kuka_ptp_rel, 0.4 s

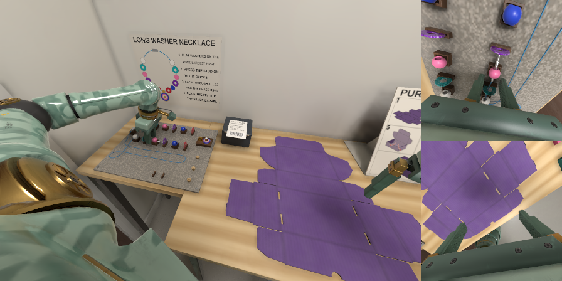R joints 116 39 -94 105 -113 113 -151, 467 -162 176, 0 0 -100, 0 -100 0, 110. L joints 19 85 -17 103 112 -115 -13, 373 553 30, -10 21 -97, -91 -42 0, 31. Torso joints 298. Base. Head 38 42. Camera 148 52 453, 58 46 -67, 62 -79 0

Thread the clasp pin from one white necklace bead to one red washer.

L: PTP_REL {A1 3.68, A2 -3.89, A3 -1.03, A4 1.26, A5 0.53, A6 -4.36, A7 4.28}
